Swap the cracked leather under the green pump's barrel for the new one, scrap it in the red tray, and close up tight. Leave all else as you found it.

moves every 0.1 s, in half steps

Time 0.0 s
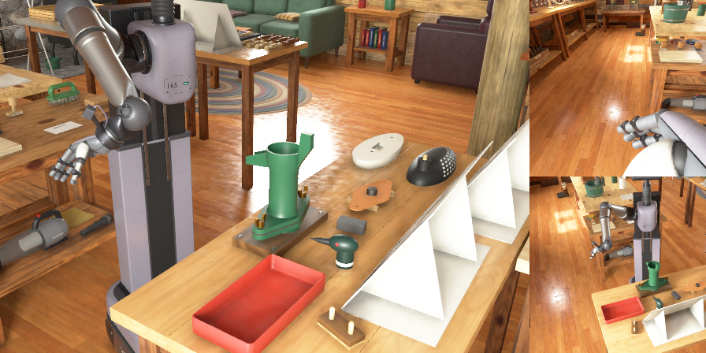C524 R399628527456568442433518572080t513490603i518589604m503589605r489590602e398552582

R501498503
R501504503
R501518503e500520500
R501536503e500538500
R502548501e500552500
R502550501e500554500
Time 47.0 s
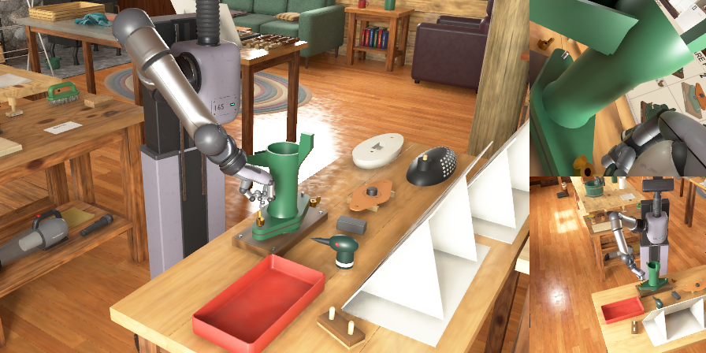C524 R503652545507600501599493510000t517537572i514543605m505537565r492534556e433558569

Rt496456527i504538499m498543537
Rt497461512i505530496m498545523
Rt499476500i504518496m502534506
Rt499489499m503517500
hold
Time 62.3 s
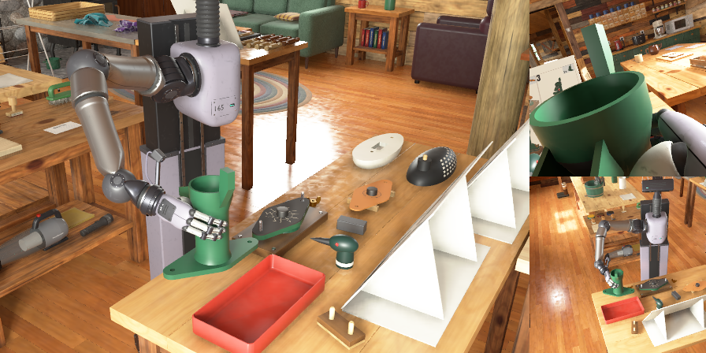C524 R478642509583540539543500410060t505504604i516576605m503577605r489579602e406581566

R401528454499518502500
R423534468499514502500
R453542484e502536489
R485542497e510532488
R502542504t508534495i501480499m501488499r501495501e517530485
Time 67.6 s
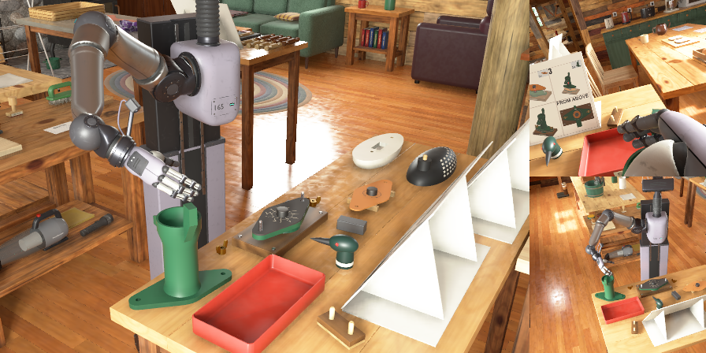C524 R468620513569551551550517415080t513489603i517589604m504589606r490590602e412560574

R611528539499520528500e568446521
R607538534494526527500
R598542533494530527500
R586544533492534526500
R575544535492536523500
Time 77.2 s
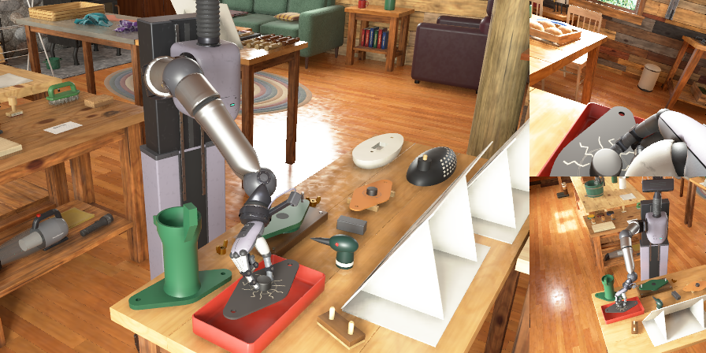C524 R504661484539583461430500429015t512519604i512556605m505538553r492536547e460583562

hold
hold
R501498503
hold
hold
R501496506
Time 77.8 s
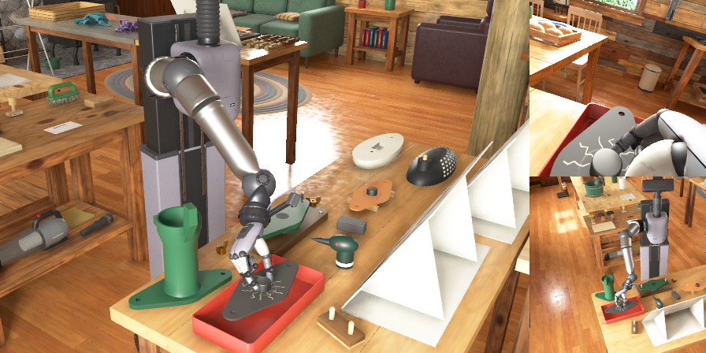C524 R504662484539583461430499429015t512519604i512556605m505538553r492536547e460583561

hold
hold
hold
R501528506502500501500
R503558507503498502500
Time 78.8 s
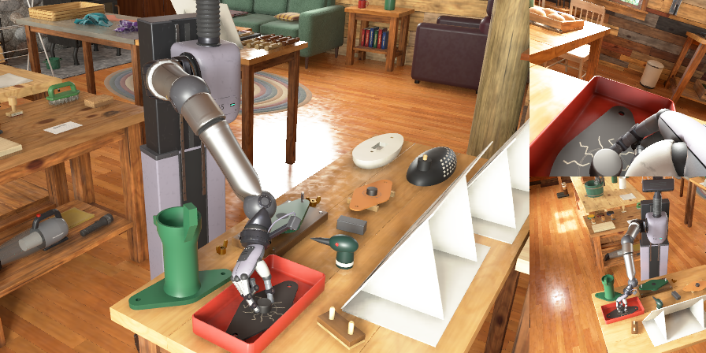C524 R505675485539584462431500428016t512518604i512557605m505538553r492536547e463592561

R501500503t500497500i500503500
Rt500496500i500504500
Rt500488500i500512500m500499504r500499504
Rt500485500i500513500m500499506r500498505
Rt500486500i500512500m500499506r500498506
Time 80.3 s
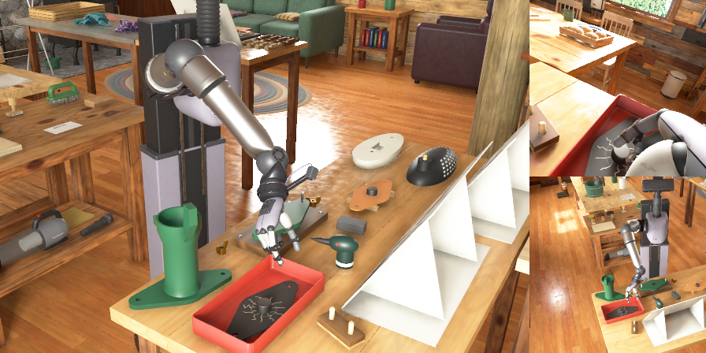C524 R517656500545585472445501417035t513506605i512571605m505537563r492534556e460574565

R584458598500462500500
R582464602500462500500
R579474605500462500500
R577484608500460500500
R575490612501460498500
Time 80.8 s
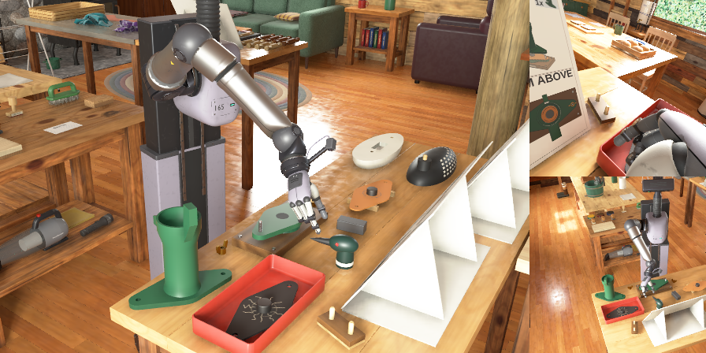C524 R537649524551585487473501404036t513506605i513572605m505537563r492534556e464566571

R574494613501460498500i500501500
R571500614501460498500
R568504614501460498500
R566510615501460498500
R562514617501462498500t500499500
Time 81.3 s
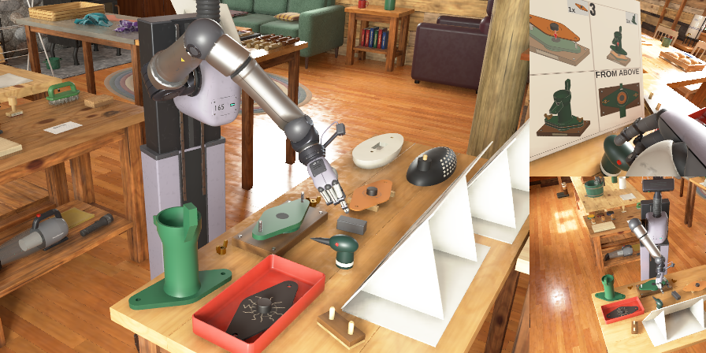C524 R552650549554584503502502400037t513506605i513573605m505537563r492534556e470564575

R561518619502462497500
R558522619502462497500
R555524620502464497500
R552524621502466497500
R550522621502466494500
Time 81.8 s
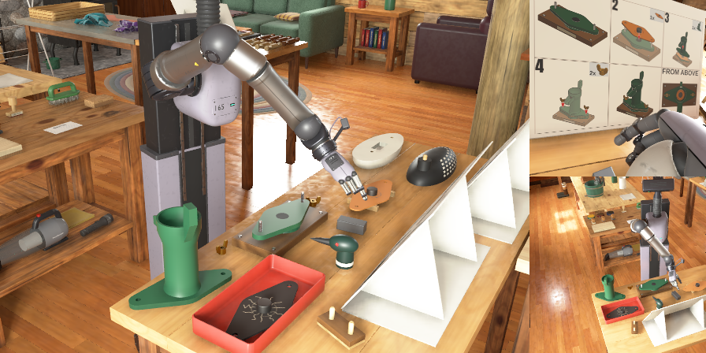C524 R564655575553583518529503404037t512505605i513573605m505537563r492534556e479568580

R547522622502468494500
R546522623502470494500
R542520626501470491500i500501500
R541520627501472491500
R534516616499476490500
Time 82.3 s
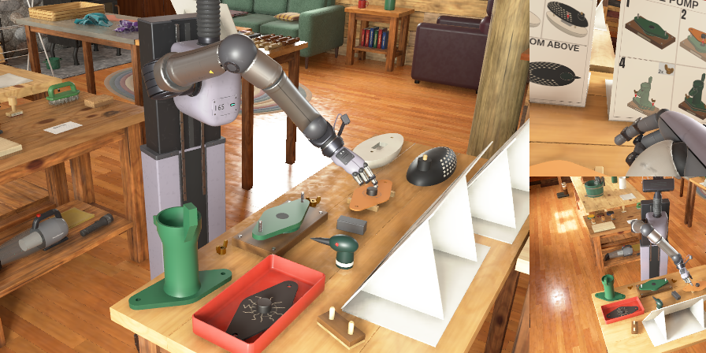C524 R574660602551580530549501413038t513505605i513574605m505537563r492534556e488574585

R522510576
R511504538
R502500511501498498500
hold
hold
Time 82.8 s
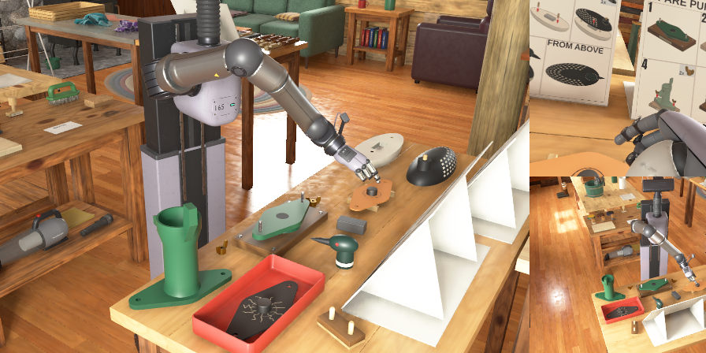C524 R576660609552579533553500415038t513505605i513574605m505537563r492534556e491577588

hold
hold
hold
R498500499
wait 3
R506526509i500498500
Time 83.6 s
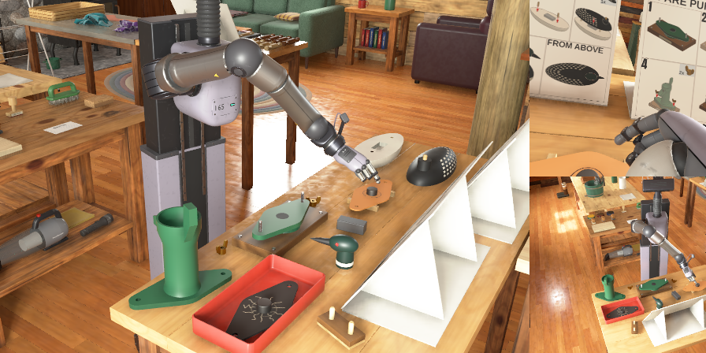C524 R576661609552579533553500415038t513505605i513574605m505537563r492534556e491577588

R513554516t500505500i500494500m500500498r500500499
R518568519t500502500i500498500m500500499e523572501
R516562515t500504500i500496500e516574494
R511540509t500499500i500502500m500500501e507556490
R504520505
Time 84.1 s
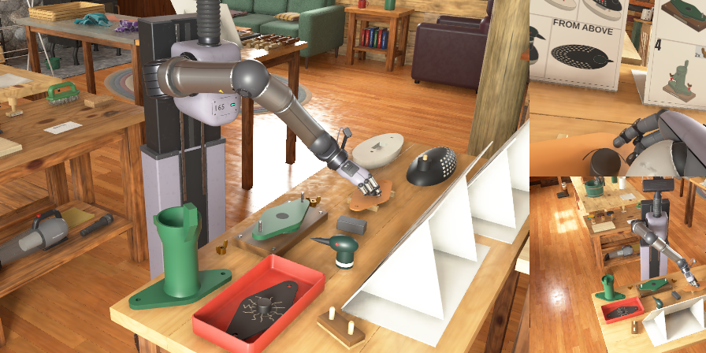C524 R579672611552579533553500415032t513508605i513570605m505537562r492534555e495589588

hold
Rt500503500i500495500
Rt500511500i500488500
Ri500488500
Rt500511500i500488500
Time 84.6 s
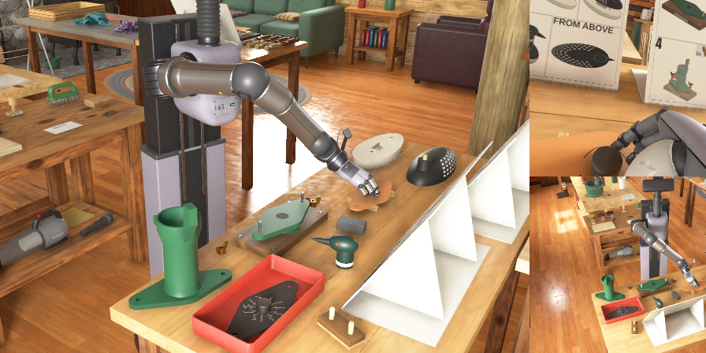C524 R579673612552579533553500415021t513515605i513561605m505537563r492534555e495591587

Rt499510500i500488500
Rt499511500i500500499
Rt500501499i501497499
Rt500505498i501491498m500500498r500500499
R500496500t501508497i502484496m500500497r500500497
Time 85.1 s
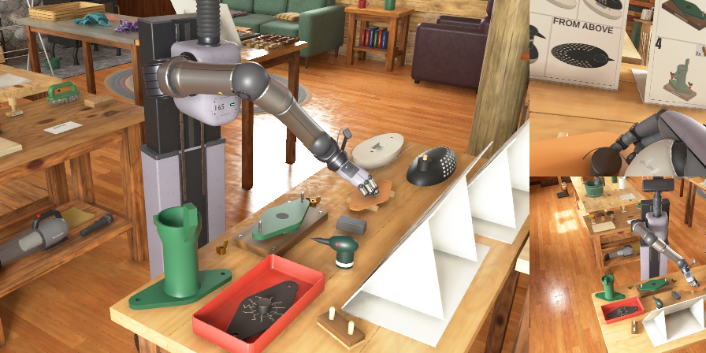C524 R579673612552579533553500415015t513520605i513558606m505537562r492534555e495591587

R500480500t500507498i501489497
R499460502t500505499i500495499m500500497
R499446502m500500497r500500498
R499444502r500500498
R500458500t501507499i501493499m500500497r500500498
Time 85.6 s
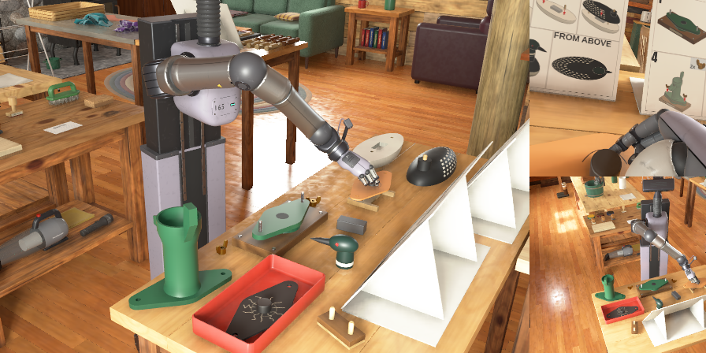C524 R579664612552579533553500415016t512518604i512557605m505537557r492534551e494585587

Rt501509498i501492498r500501498
Rt502510498i502491497m500500497r500501498
Rt502511498i502490497
Rt502512498i502488497r500501498
Rt501513497m500501499
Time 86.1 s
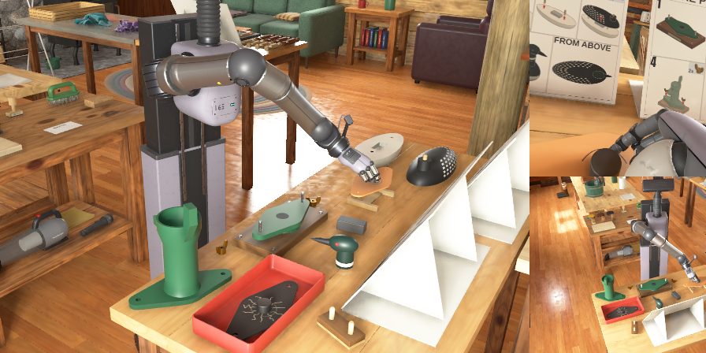C524 R579663612552579533553500415015t513519604i513556605m505537554r492535548e493582587

R483492482500498500500m500501499
R456482450500496500500t501512497m500501499r500501499
R429474422
R413468410500496500500
R406468410
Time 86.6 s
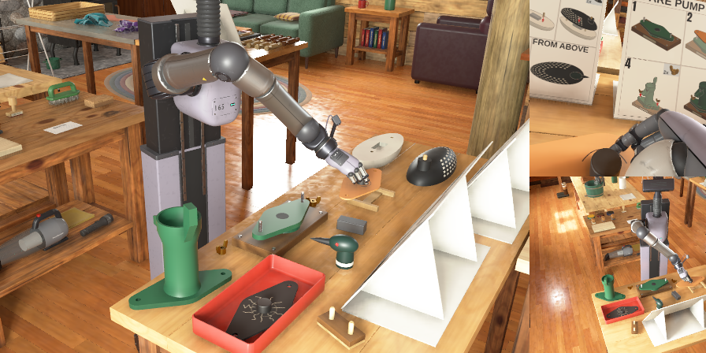C524 R567659598551579534555500417015t513520604i513556606m505538553r492536547e484577578

R404470413
R400472415500498500500
R396474417
R393478422
R391482426500502500500e369490462
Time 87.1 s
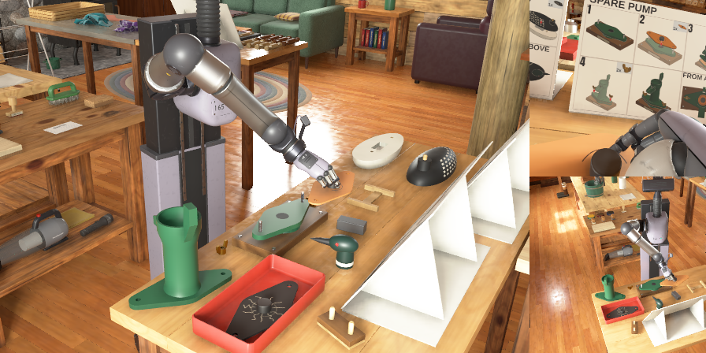C524 R545653580551579534556500417015t513520604i513556606m505538553r492536547e460571566

R387486428e368500471
R385492431500504500500e363504479
R384502436500506500500
R384518440500506500500
R405522455502506501500
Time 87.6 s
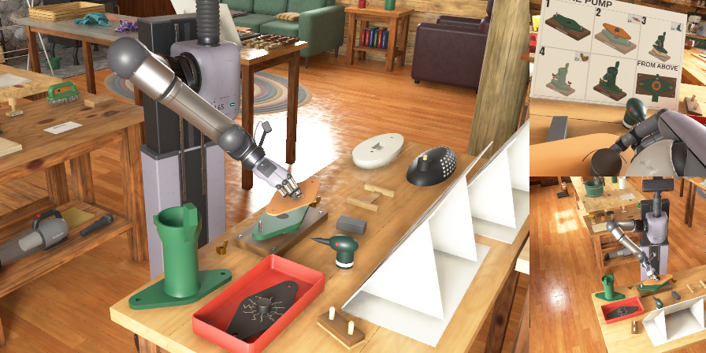C524 R520654565553578532553499415015t513520604i513556606m505538553r492536547e430572561

R442516476
hold
R497502501
hold
hold
R501504503499502502500
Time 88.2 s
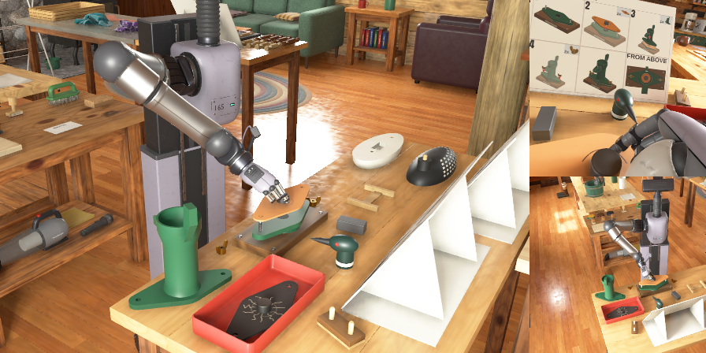C524 R516655563553579532552500415015t513520604i513556606m505538553r492536547e423575562

R502510504498504503500
R504520505
R502528504
R502534501
R500536500
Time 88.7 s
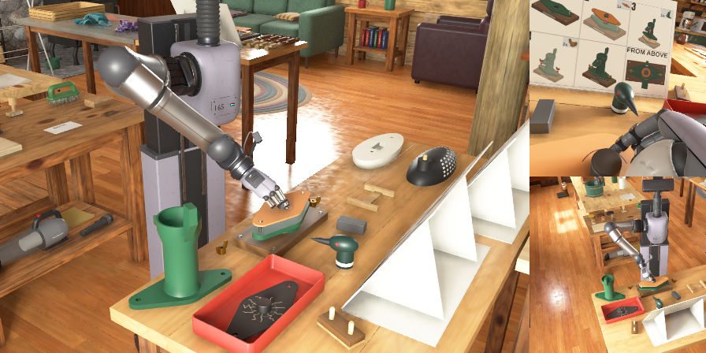C524 R516660564552580531550500414015t513520604i513556606m505538553r492536547e425578560

R499530502
R501522503t501509498i501490497
R501512503t500503499i500497499
R502506501t500499500i500501500
Rt500498500i500502500
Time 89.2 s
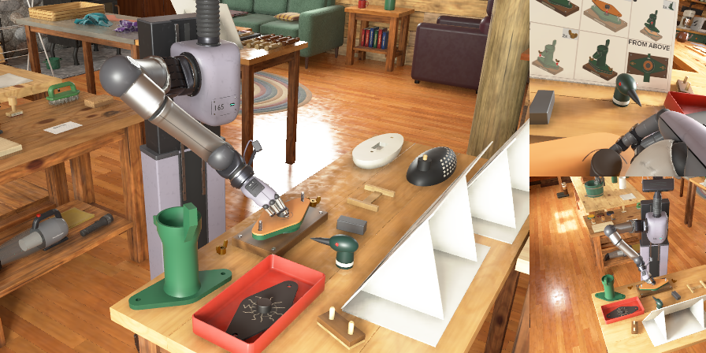C524 R516665564552580531550500414017t513518604i512557605m505538553r492536547e426582559

Rt500497500i500504500
Rt500496500i500505500
Rt500489500i500513500m500499504r500499504
R501500503i500515500m500500505r500497505
Rt500493500i501514499m500500505r500498505
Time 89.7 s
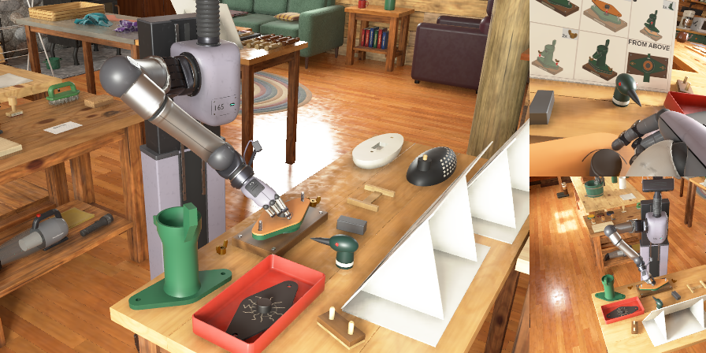C524 R516665563552580531550500414028t513511604i512566606m505537555r492536549e426582559

Ri501509499m500500505r500499504
R501488503i500502500m500499504r500500504
R499458509499500502500i500497500m500499503
R502432501500500500500t500499500
R516430472505494489500i500497500m500500501
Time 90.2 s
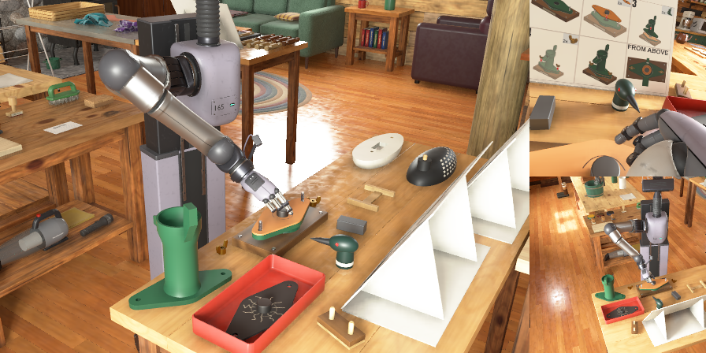C524 R516660564552580531550500414036t513506604i513574605m505536561r492534555e425577560

R527440434509488475500t500499500i499500500
R527446405510482466500
R515444390511480464500t500499500i500501500
R493438390509482468500t500499500
R472432398505484470500t500498500i500502500
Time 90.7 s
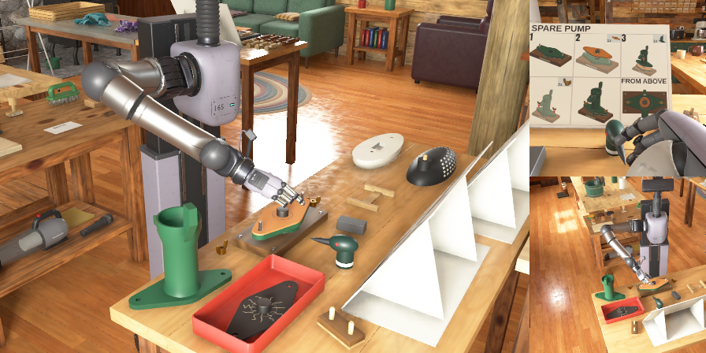C524 R521648548562566542559495419037t513505604i512574605m505537562r492534555e414586561

R451430408503486473500
R434432418503488473500t500498500
R420438428503492473500
R410446436503494473500i500501500
R400454444504498476500t500499500
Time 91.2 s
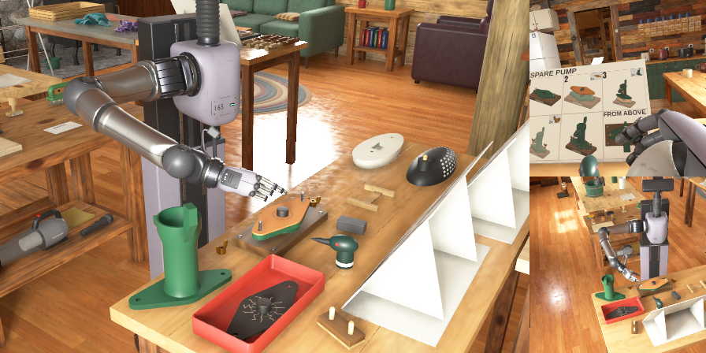C524 R506632528571550550564484425041t513503604i512576605m505537562r492534555e402596565

R394460450503500478500t500499500i500502500
R389468454504502479500t500499500
R387474457503504481500t500499500
R387480457504506483500t500499500
R388484452503510485500t500499500i500501500
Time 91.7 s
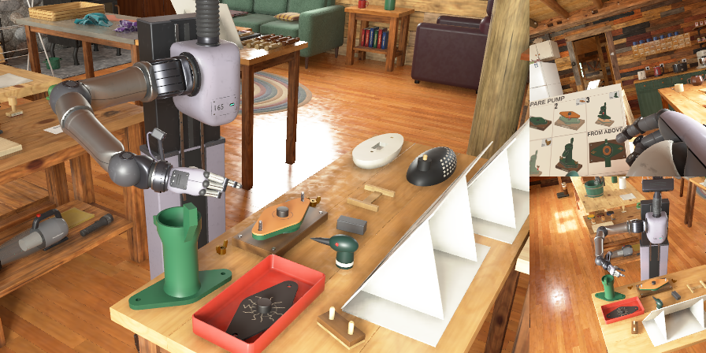C524 R483625518578537549560477423043t513501604i512577605m505537562r492534555e392600572

R389486451503512488500t500499500
R388494448504514491500t500499500i500502500
R390504445504516493500i500501500
R396520444506518499500t500499500i500501500
R408544444511522505500
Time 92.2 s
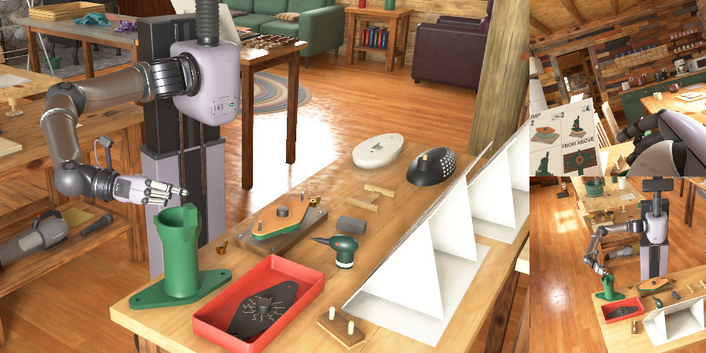C524 R461624507585531542550475417045t513500604i512579605m505537562r492534555e389602575

R421566448514522512500t500499500i501501500
R439590455517522518500t500499500
R455604463519520522500t500499500i500501500
R473614472520516525500t500499500
R483604482518512524500
